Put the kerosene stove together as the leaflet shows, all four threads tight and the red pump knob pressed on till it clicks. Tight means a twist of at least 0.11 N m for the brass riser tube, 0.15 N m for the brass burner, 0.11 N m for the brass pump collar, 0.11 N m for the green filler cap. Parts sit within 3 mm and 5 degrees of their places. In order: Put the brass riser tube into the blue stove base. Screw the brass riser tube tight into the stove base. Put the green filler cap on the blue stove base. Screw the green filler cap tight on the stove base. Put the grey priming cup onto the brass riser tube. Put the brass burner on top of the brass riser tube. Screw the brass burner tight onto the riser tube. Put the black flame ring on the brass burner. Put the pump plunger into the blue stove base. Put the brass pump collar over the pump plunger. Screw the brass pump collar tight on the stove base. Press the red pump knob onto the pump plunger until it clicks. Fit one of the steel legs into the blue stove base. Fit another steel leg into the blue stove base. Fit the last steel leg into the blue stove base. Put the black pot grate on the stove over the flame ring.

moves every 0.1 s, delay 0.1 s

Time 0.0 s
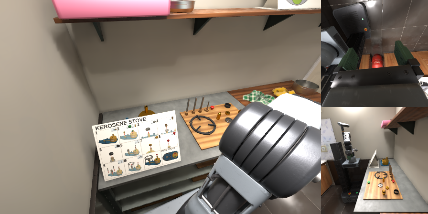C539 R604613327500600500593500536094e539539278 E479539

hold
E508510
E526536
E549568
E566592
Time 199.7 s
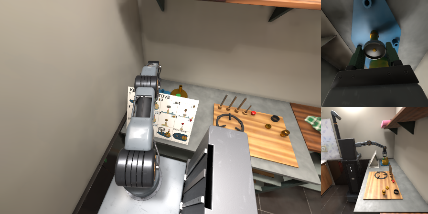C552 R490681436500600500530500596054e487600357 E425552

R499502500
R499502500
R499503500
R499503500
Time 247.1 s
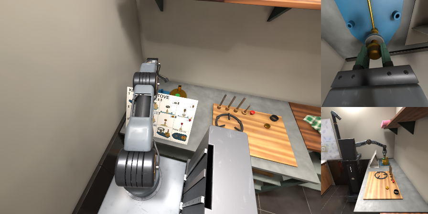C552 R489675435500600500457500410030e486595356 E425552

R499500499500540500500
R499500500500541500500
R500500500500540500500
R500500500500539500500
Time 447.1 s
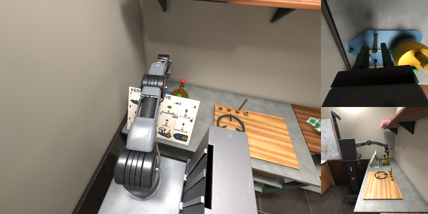C552 R508666449503597524599500487032e494597356 E425552

R500486499
R501490500
hold
R500498500
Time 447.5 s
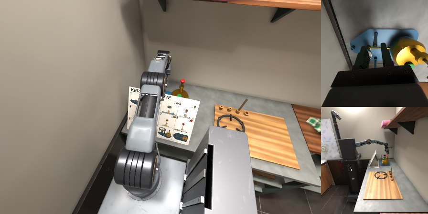C552 R508662449503597523599500487032e494594355 E425552

hold
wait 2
R506490495499501500500
R513480491499502500500
R517474488499504501500
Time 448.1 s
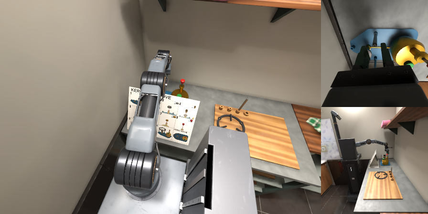C552 R510659447504597523599500486032e495590354 E425552

R518477486499506501500
R519480487499507500500
R519483488499507500500
R516488490499505500500
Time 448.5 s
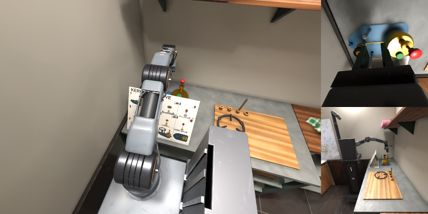C552 R518649442505598521597500477032e499581350 E425552

R513492492500503500500
R508496495
hold
hold
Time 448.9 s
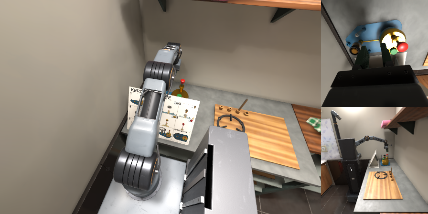C552 R522646439505598521596500473032e500578348 E425552

hold
hold
B496500497
B492500494
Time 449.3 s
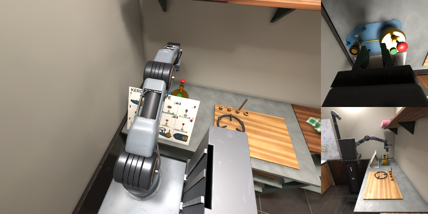C552 R523646439506598521596500473032e500578348 E425552

B493500494
B494500497
B487500500
B474500500
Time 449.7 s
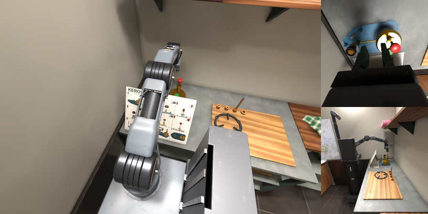C552 R523646439506598521596500473032e501578348 E425552

B461500500
B451500500
R500499500 B444500500
B440500500
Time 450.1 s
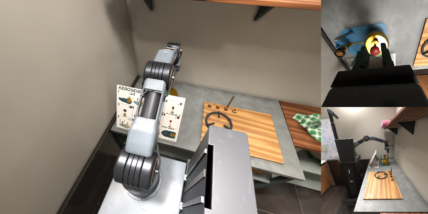C552 R522646439506598521596500473032e500578348 E425552

B439500500
B440500500
R500500500 B447500500
B457500500
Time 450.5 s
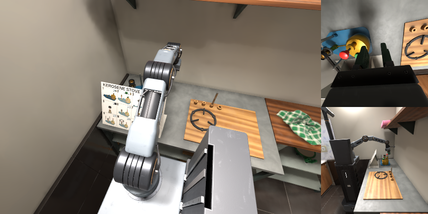C552 R522646439505598521596500473032e499578348 E425552

B469500500
B481500500
hold
hold
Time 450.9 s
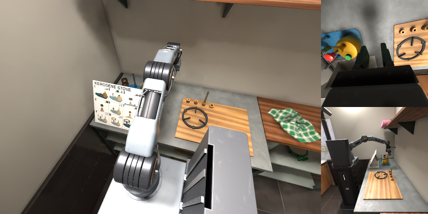C552 R522646439505598521596501473032e499578348 E425552

hold
hold
hold
hold
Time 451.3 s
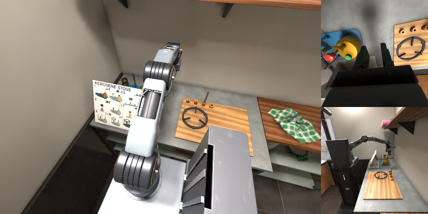C552 R522646439505598521596500473032e500578348 E425552

R511502495500502500500
R523505489500504500500
R530507486500505500500
R531507486500507500500
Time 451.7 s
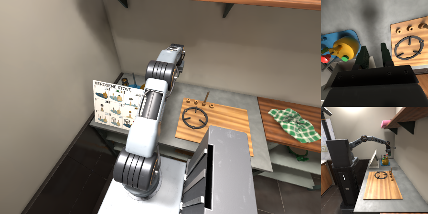C552 R530648435507598521595500469032e503577347 E425552

R533507485499508500500
R536507483499507500500
R537507484500507500500
R537507486500507500500
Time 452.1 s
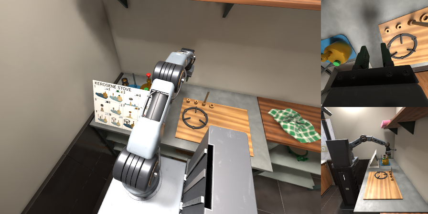C552 R546651428509598519591500458032e510577344 E425552

R537508487500507500500
R537508488500507500500
R537509487500506500500
R536511487500505500500
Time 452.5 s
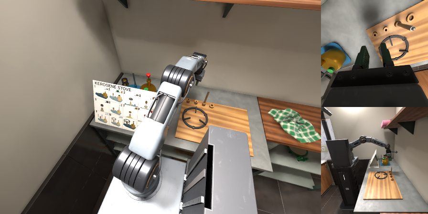C552 R562655423510598518586501449032e518581343 E425552

R535510488500505500500
R533509489500506500500
R530508490500505499500
R527508492500504499500
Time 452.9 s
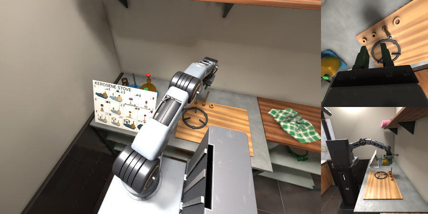C552 R577659418511598517582501443032e525588341 E425552

R522506494500503500500
R518505496
R510502498
R503501499
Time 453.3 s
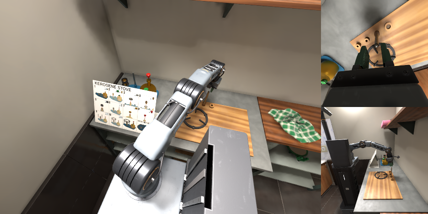C552 R584661416512598517580501440032e529594341 E425552

hold
hold
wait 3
R501504499
R501510499
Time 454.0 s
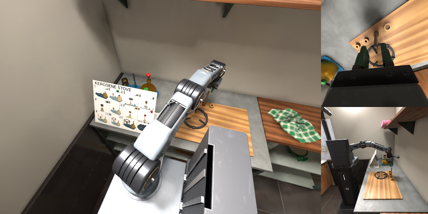C552 R585662416512598517580501440032e529595341 E425552

R500515498
R499517499
R499518499
R499518499
